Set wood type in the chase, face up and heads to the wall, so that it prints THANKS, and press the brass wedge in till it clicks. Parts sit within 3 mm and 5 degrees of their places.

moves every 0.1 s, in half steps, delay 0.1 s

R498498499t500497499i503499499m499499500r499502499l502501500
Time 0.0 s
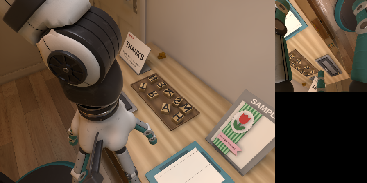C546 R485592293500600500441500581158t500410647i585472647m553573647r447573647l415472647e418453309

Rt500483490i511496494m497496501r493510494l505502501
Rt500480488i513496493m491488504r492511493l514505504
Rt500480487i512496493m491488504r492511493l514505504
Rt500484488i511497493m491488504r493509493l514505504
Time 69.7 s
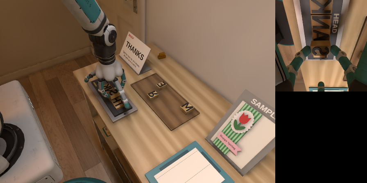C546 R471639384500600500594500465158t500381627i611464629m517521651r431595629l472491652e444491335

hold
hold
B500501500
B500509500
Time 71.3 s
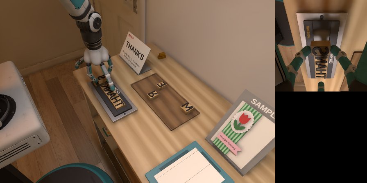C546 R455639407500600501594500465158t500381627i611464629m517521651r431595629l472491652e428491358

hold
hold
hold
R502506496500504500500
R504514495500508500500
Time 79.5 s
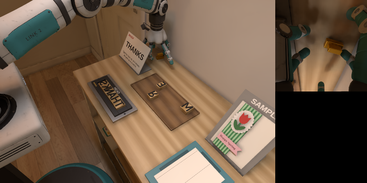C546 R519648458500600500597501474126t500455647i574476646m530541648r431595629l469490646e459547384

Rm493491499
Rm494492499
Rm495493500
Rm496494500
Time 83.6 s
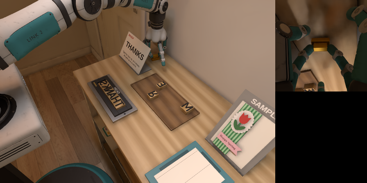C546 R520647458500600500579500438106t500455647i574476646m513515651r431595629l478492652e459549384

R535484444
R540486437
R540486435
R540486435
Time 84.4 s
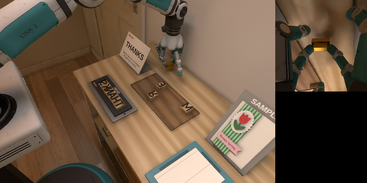C546 R535641433499600500579501439106t500455647i574476646m513515651r431595629l478492652e466535372

R487474419500490500500
R461474418500490500500
R441474424500490500500
R424478431498488499500
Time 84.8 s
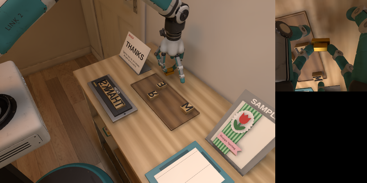C546 R531637416500600501583501445106t500455647i574476646m513515651r431595629l478492652e465520364

R412482439498488499500
R402484450499488502500
R398484459499488502500
R395486470499488502500
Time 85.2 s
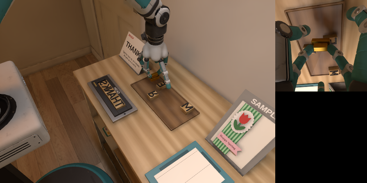C546 R512633405500600501588500453106t500455647i574476646m513515651r431595629l478492652e454504357

R391488482499490502500
R391490497499492502500
R392492509500492500500
R394494519
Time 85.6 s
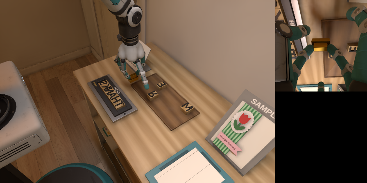C546 R488631402500600500591500459106t500455647i574476646m513515651r431595629l478492652e442494353

R396496524
R396500529
R401506528
R416512524
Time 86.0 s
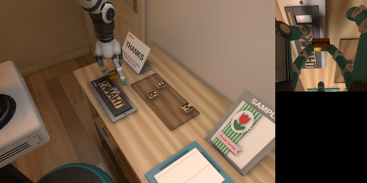C546 R466632408501600500592500460106t500455647i574476646m513515651r431595629l478492652e431490354

R433520515
R458526505
R480524500
R493514497
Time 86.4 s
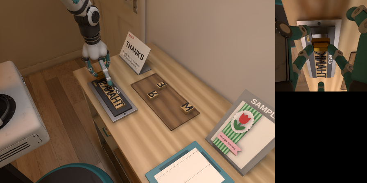C546 R454637412500600500592500460106t500455647i574476646m513515651r431595629l478492652e426490359

hold
hold
hold
R504502497498502504500
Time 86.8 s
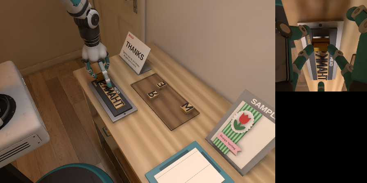C546 R453638412500600501592500460106t500455647i574476646m513515651r431595629l478492652e427491360

R504504497497504507500
R504508497
R502510496499502502500
R501506494
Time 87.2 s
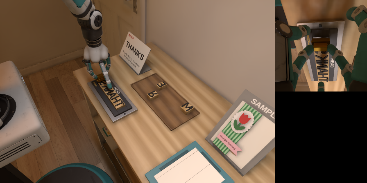C546 R454640412497600499591503459106t500455647i574476646m513515651r431595629l478492652e428493361

R502502492
hold
R502502496
R501504498
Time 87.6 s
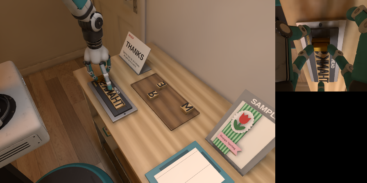C546 R454641411497600499591503458106t500455647i574476646m513515651r431595629l478492652e429493362

R499508497
R499510497
R499510497
hold
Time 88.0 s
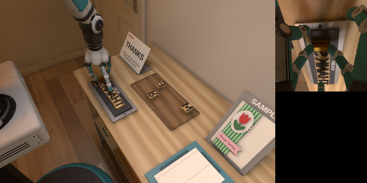C546 R454643411497600499591503458106t500455647i574476646m513515651r431595629l478492652e430494363

hold
hold
R501500498
R501504498
R499506497
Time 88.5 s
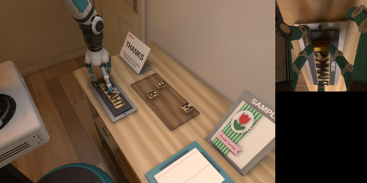C546 R454644411497600499591503458106t500455647i574476646m513515651r431595629l478492652e430495364

R499506497
hold
hold
hold
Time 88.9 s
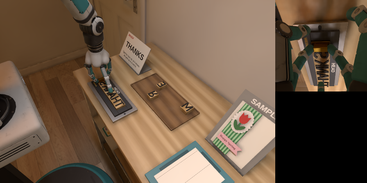C546 R454645411497600499591502458105t500455647i574476646m513515651r431595629l478492652e431495365

Rt500478500m504505500l496499500
Rm503505500l494498500
Rt500478499m503506500
R499500497t500486499m503506500l494499500
Rt500490500m503506500l494499500
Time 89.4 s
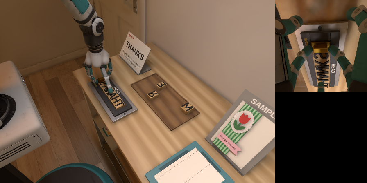C546 R454645411497600499591503458123t500434647i574476646m515519651r431595629l474491652e431496365

Rt500493500m503505499l494499499
Rt500493500m503505499l494498499
hold
Rt500497500m501502498l499499498
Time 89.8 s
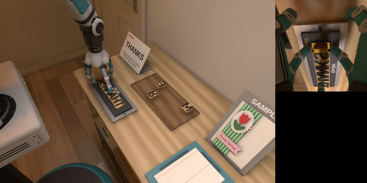C546 R454645411497600499591503458134t500423647i574476646m518525650r431595629l468490651e431496365

Rm500500498l501500498
Rm499499498l502501498
Rm499498498l503501498
R501496498t500501500l503501498
R499482497l503501498
R497462496501500498500
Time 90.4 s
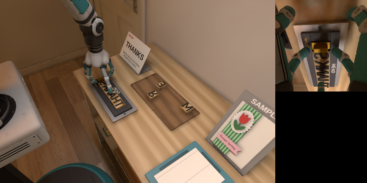C546 R454645411497600499591503458136t500421647i574476646m518525647r431595629l469490648e431496365

R493442492
R488430488501500498500
R481430484502500496500
R476440480
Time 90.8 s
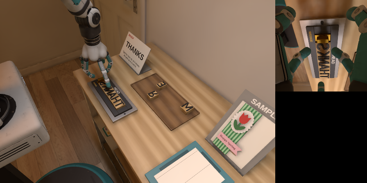C546 R453634410498600499591502458135t500421647i574476646m518524646r431595629l471490647e426489357

R480456482501500498500t500499500
R485472489
R491486491
hold
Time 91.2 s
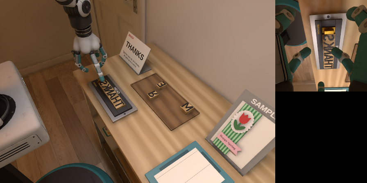C546 R449625407500600501591500458135t500421647i574476646m518524646r431595629l471490647e420484348

hold
R501498498
hold
hold
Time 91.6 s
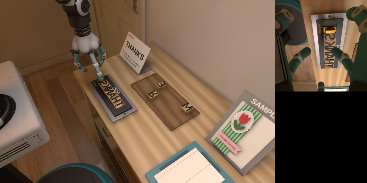C546 R448624407500600500591500458136t500420647i574476646m518524646r431595629l471490647e420483347

R501498498
R500498500
hold
R501498498
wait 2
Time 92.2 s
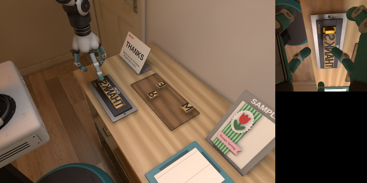C546 R448624407500600500591500458136t500420647i574476646m518524646r431595629l471490647e420484348

hold
R499498497
hold
hold
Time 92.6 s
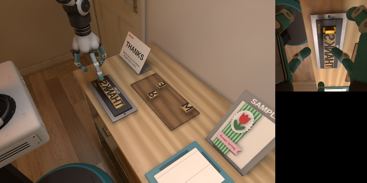C546 R448624407500600500591500458136t500420647i574476646m518524646r431595629l471490647e420484347

hold
